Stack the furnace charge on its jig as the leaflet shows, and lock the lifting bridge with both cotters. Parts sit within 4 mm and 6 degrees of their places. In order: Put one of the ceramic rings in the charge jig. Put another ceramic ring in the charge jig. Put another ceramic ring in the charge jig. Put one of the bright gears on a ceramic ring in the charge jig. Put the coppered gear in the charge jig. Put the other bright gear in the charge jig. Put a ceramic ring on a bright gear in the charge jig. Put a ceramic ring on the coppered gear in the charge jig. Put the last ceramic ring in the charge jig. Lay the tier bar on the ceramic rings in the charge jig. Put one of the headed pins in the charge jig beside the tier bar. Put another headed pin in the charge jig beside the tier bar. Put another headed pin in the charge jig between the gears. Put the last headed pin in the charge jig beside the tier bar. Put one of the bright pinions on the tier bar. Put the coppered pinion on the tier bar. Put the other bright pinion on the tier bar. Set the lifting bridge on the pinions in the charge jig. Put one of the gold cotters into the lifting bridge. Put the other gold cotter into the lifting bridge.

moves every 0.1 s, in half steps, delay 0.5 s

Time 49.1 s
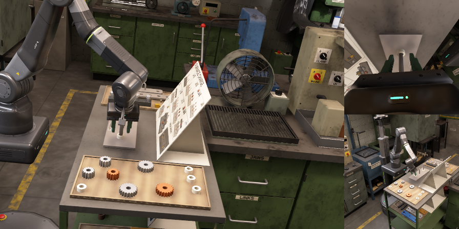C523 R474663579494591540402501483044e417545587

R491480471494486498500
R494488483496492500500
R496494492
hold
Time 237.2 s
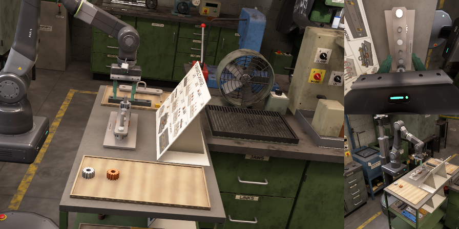C523 R472642597500600500401500486056e393535604

R502520409497498501500
R501528411497498501500
R503534412
R503536412
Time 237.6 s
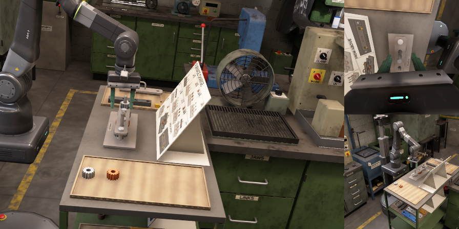C523 R473643576501600501402501480056e397536598

R504534410
R504528408
R504526410
R501530417
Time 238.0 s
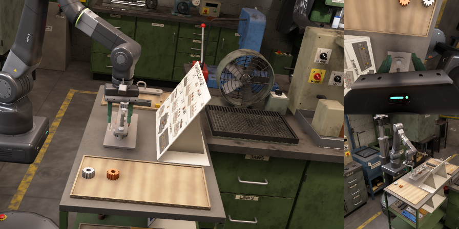C523 R474649556500600500402500479056e405539591

R501534428
R501534445
R501534464
R499530480
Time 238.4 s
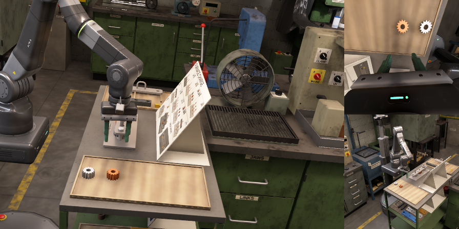C523 R475656535500600500402500479056e413544581

R500522494
R498514499
R499508502
hold
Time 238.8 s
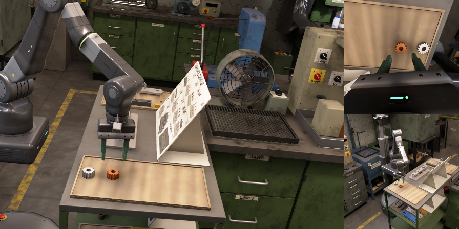C523 R475664523500600500402500479056e419550572

hold
hold
hold
hold
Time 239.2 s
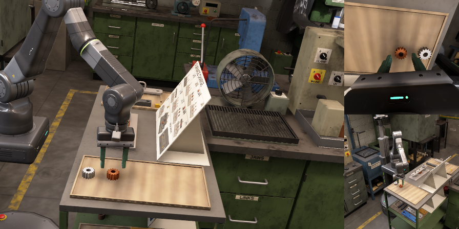C523 R475668521500600500402500479056e421552571

R496498505
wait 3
R499502502
R499508502
R499514504
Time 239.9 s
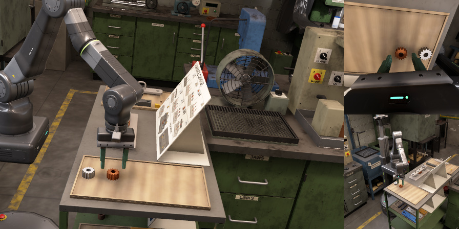C523 R475668522500600500402500479056e421552571

R499518504
R501520503
R499520502
R499516502
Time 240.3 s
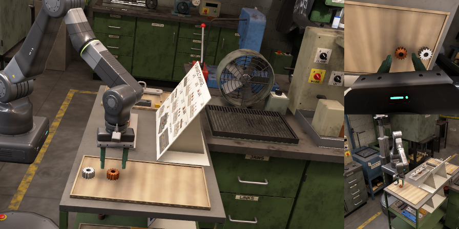C523 R476669522500600500402500479056e422552571

R499512502
R499510502
R497506501
R497502501
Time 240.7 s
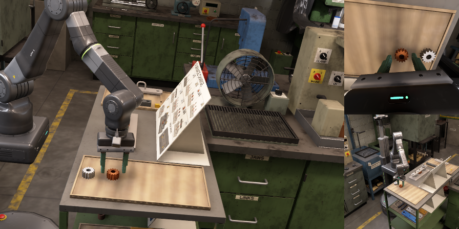C523 R476674522500600500402500479056e424554569

hold
R499498502500500500474
hold
hold
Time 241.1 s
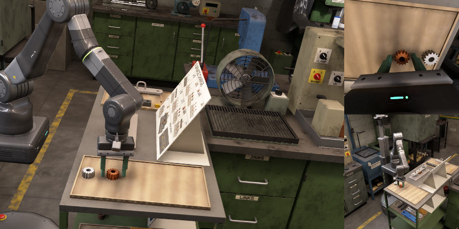C523 R476676522500600500402500479056e426555569

hold
hold
hold
hold
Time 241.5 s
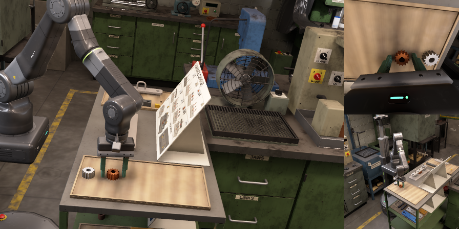C523 R476676522500600500402500479056e426555569

hold
hold
hold
R497492503
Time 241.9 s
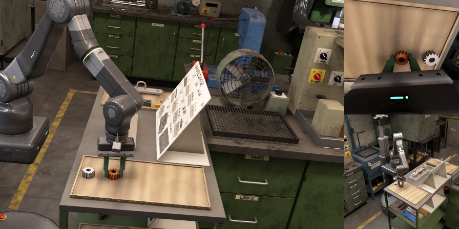C523 R476676522500600500402500479038e426555569

R494486504
R496474505
R498466506
R497456514
R495450526
R492448544500502500500
R493448559500504500500
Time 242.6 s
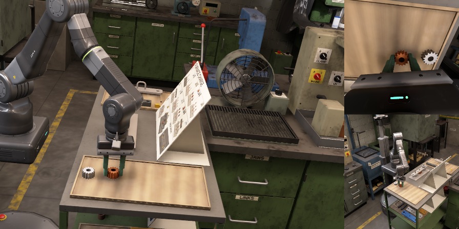C523 R476674522500600500402500479038e424554570

R491450576500506500500
R487452587500506500500
R485454593500504500500
R486454595501504498500
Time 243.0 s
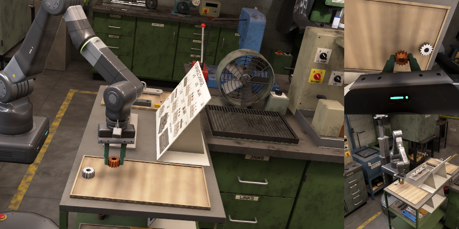C523 R475664528500600500402500480038e418549575

R488456596501506498500
R492460595502506501500
R497468595502504501500
R501474596502504501500
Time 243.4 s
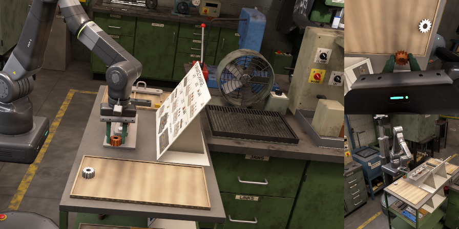C523 R473654546500600499401500483038e409541586

R499480596500504500500
R497486595500506500500
R497496595502506501500
R499504594502504501500
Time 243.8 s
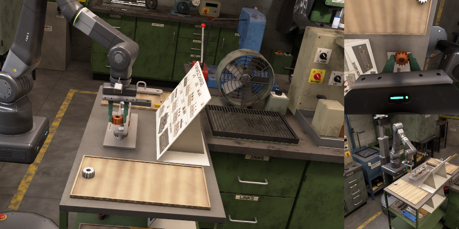C523 R472645566500600499401500487038e399537596

R502514586501504498500
R503524578501504498500
R501530560502504501500
R499532542
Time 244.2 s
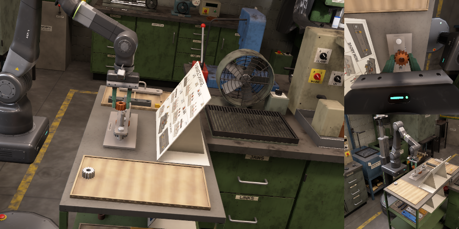C523 R472643587500600499400500491038e394535602

R500528523
R500522511
R499514502
R500506500
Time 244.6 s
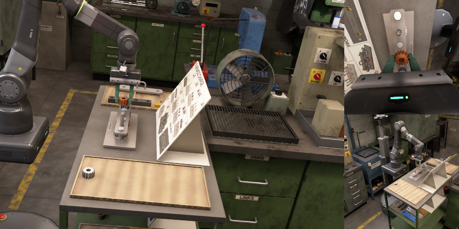C523 R472647604500600499400500494038e396536606

hold
hold
hold
hold
